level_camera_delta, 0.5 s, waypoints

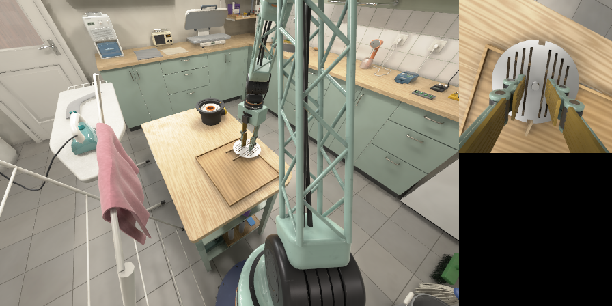R 102 639 710, -4 100 -4, 75 1 -66, 38. Camera 687, 0 71 71, 100 0 0

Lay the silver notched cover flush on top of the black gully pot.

R500502500500500500462
